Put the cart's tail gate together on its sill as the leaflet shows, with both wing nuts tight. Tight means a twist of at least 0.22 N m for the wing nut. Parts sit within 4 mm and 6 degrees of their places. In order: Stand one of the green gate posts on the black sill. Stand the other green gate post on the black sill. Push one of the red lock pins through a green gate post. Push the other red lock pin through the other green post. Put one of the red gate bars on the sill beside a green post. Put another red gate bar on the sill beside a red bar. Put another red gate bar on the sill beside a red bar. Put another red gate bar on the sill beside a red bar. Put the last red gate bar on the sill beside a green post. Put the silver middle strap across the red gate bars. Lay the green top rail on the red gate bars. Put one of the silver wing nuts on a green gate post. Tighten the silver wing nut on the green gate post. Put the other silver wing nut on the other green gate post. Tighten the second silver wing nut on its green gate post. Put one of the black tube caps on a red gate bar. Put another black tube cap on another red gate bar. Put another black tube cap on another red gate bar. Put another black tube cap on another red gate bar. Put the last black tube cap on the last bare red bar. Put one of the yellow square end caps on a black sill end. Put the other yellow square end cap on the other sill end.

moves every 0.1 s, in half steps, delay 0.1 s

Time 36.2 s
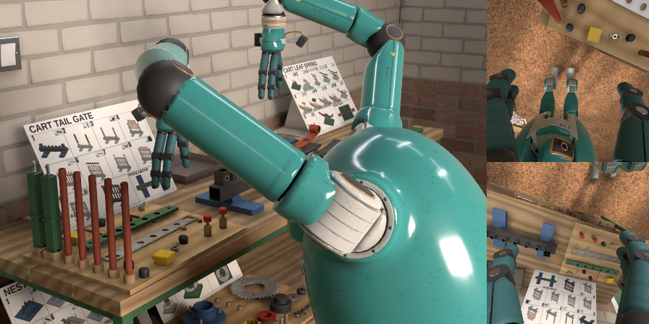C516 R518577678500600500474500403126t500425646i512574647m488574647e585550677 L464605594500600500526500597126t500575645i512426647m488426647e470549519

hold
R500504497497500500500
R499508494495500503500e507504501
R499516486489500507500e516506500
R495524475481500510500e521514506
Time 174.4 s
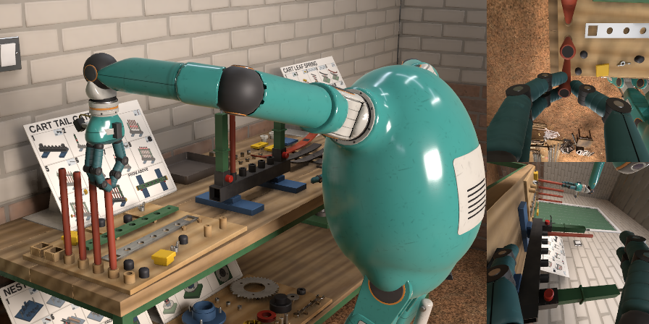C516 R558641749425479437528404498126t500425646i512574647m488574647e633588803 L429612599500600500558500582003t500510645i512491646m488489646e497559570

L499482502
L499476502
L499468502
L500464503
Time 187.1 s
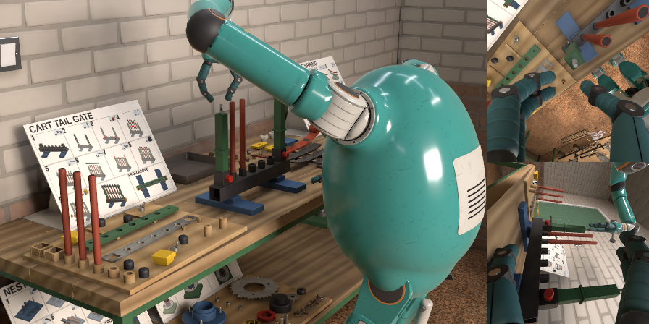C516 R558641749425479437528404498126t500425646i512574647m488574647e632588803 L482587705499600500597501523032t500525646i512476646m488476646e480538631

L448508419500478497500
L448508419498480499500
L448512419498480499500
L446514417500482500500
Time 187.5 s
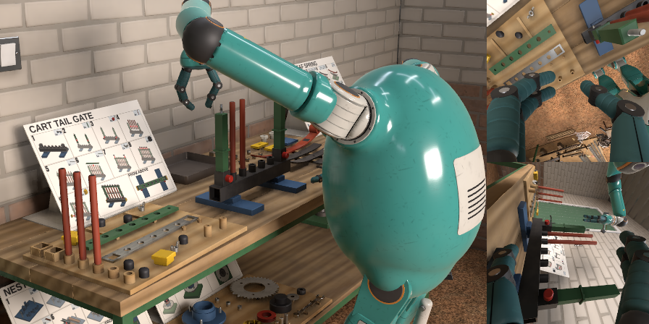C516 R558641749425479437528404498126t500425646i512574647m488574647e632588803 L470589687500600500592500539032t500525646i512476646m488476646e480541614

L444518416499482502500
L443520415499482502500
L442518416500484500500
L444516416500484500500e517514447
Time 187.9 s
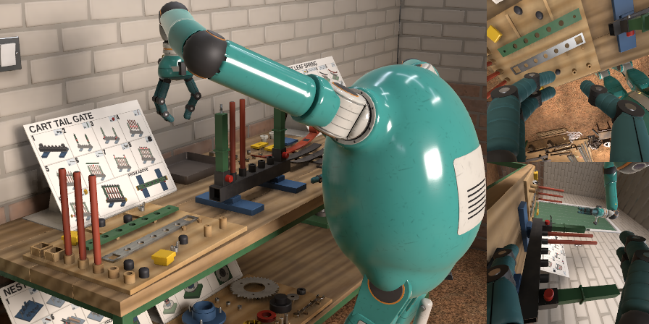C516 R558641749425479437528404498126t500425646i512574647m488574647e632588803 L458592668500600500585500552032t500525646i512476646m488476646e482547599

L450514416499482502500
L452514417499482502500
L452516420500482500500
L450518418500482500500
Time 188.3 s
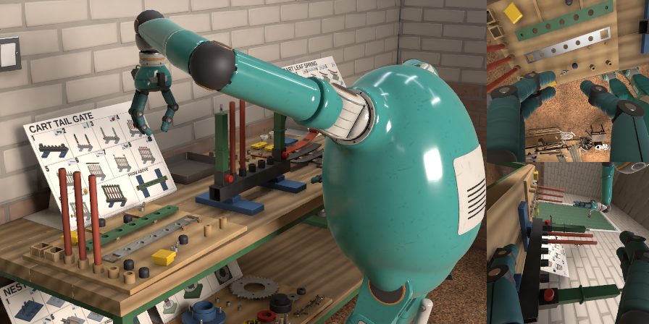C516 R558641749425479437528404498126t500425646i512574647m488574647e632588803 L446596650500600500578500563032t500525646i512476646m488476646e486551588

L449516417499482502500
L447516416499482502500
L449516417500484500500
L448514419500484500500
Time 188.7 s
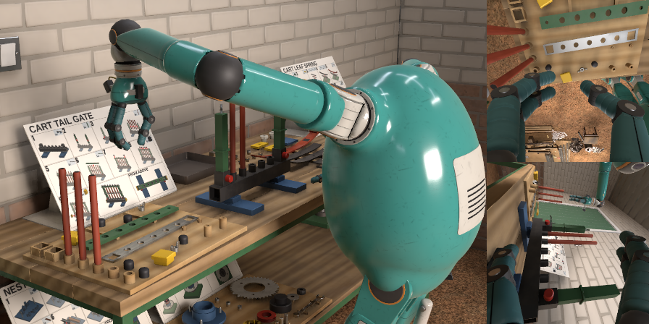C516 R558641749425479437528404498126t500425646i512574647m488574647e632588803 L435599632500600500569500573032t500525646i512476646m488476646e489554581

L449512423499484502500
L457512429499488502500
L465512438499492502500
L473510454499494502500
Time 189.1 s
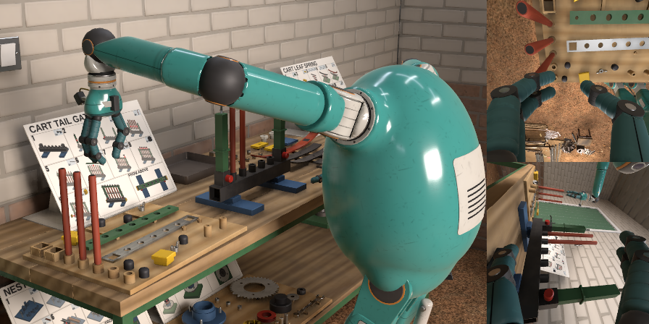C516 R558641749425479437528404498126t500425646i512574647m488574647e632588803 L425602615500600500560499580032t500525646i512476646m488476646e489556579

L478508467
L484510479e498496506
L489512488
L495508496
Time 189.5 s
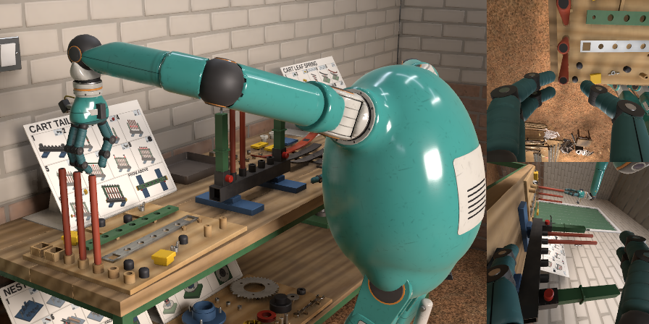C516 R558641749425479437528404498126t500425646i512574647m488574647e632588803 L420605606500600500558500581032t500525646i512476646m488476646e489557580

L500510497498500499500
hold
hold
hold
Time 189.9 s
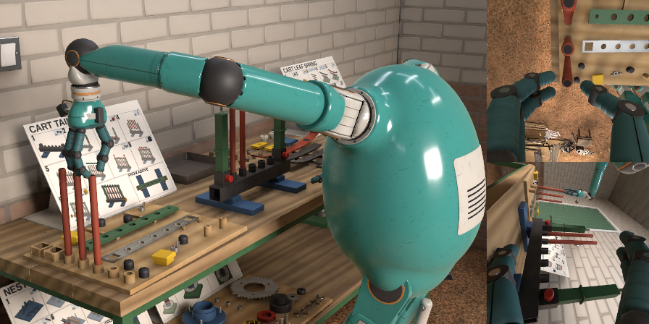C516 R558641749425479437528404498126t500425646i512574647m488574647e632588803 L419606606500600500558500581032t500525646i512476646m488476646e488556580

L502504501t500499500i500501500m500501500
L502508501i500501500
L500512500t500495498i500503499m500503499
L498516499502500501500t500499500i500502500m500501500
L498516499t500496499i500503500m500503500
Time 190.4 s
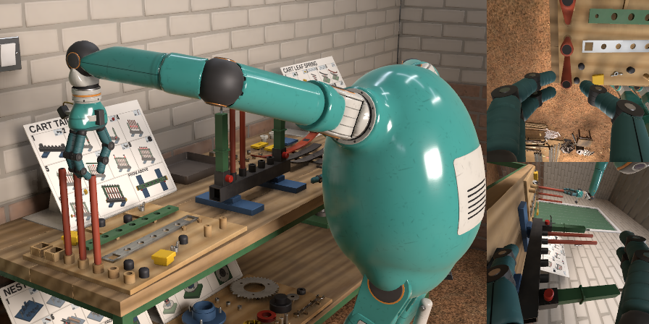C516 R558641749425479437528404498126t500425646i512574647m488574647e632588803 L419608606500600500558500581029t500524645i512477646m488477646e489557580

L500514500t500493498i500505499m500505499
L500508500t500501500i500499500m500500501
L500504500t500503501
L500502500i500497501m500497501
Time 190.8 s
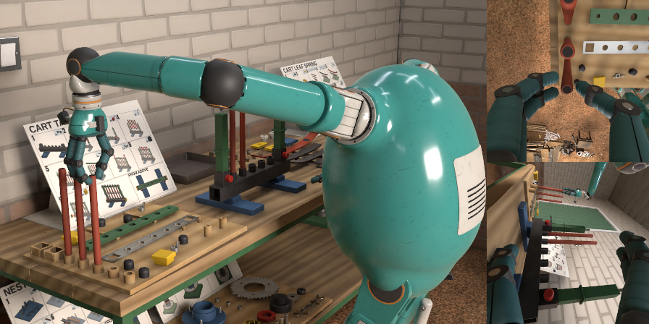C516 R558641749425479437528404498126t500425646i512574647m488574647e632588803 L419610606500600500558500581021t500518644i512481646m488481646e489557579

hold
hold
L502506501m500501500
L503510500t500496499i500503499m500505499
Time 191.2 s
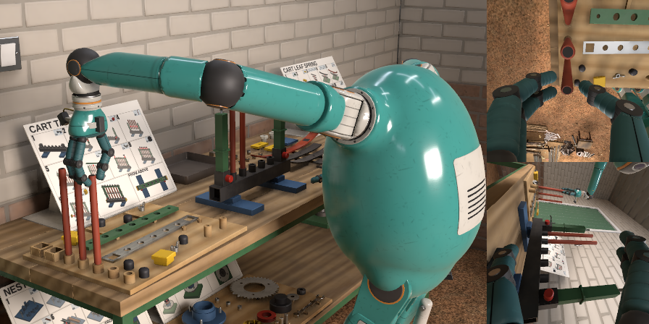C516 R558641749425479437528404498126t500425646i512574647m488574647e632588803 L419611606500600500558500581028t500523645i512478647m488478647e489557579

L503506500t500497500i500503500m500504500
Lt500496500i500505500m500506500
Lt500496500m500505500
Lt500496500i500505500m500505500
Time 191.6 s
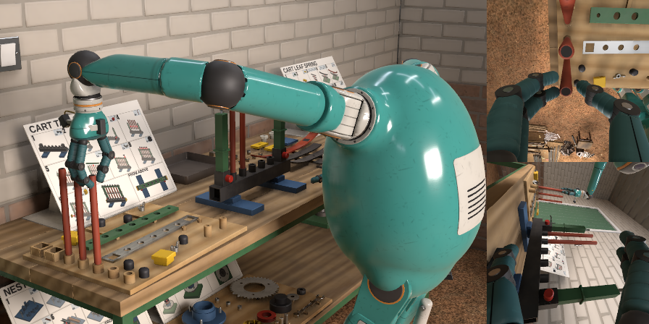C516 R558641749425479437528404498126t500425646i512574647m488574647e632588803 L419612606500600500558500581020t500519645i512481647m488483647e489558579

Lt500496500i500505500m500506500
Lt500496500i500505500m500505500
Lt500496500i500505500m500505500
Lt500496500i500505500m500506500
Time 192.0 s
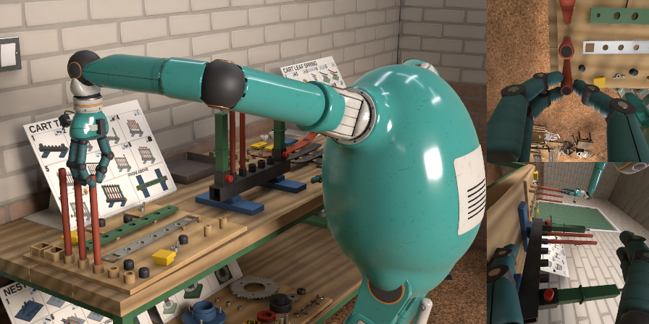C516 R558641749425479437528404498126t500425646i512574647m488574647e632588803 L419612606500600500558500581010t500515645i512486647m488489647e489558579

Lt500501500i500502500m500506500
Lt500496498i500504498m500504498
Lt500487494i500509495m500508495
Lt500484493i500511495m500509495
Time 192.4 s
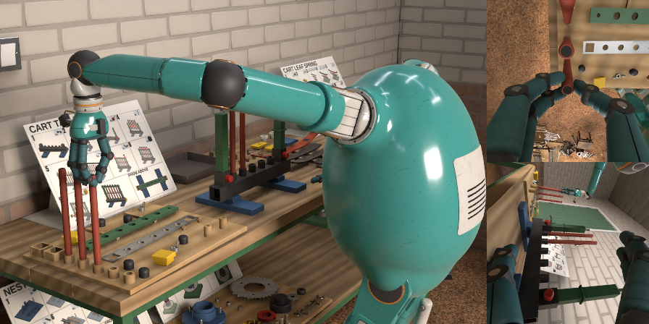C516 R558641749425479437528404498126t500425646i512574647m488574647e632588803 L419612606500600500558500581007t500514645i512489646m488493647e489558579

L500500500
hold
Li500511496
hold
Lt500486493i500512495m500508496
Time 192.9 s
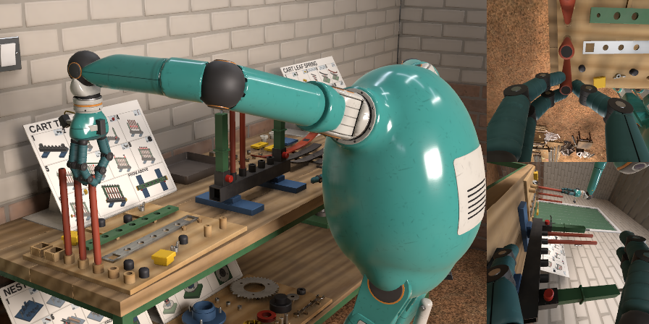C516 R558641749425479437528404498126t500425646i512574647m488574647e632588803 L419612606500600500558500581003t500512644i512489646m488494646e489558579

Li500513495m500508496
Lt500485493
L500496500i500514494m500508496
L500490500
L500484500t500484493i500515494
L502478501t500484492m500509496
L500470503
